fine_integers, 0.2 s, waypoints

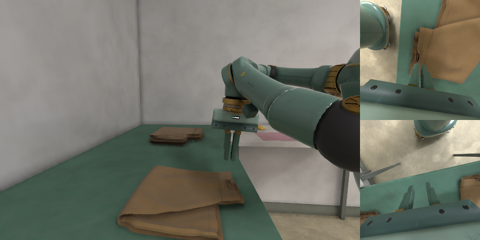R 447 -257 144, 0 0 -100, -1 100 0, 30. L 530 16 98, 9 -5 -99, 100 0 9, 7. Base. Camera 593 547 259, 13 -98 -12, -99 -13 -1
44712,-25668,14449,123,-31395,-9,3007,53013,1603,9786,21552,21505,403,666,0,0,0

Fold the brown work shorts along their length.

44716,-25607,14486,146,-31405,11,3006,53832,1508,8786,21523,21482,524,638,1,-3,2
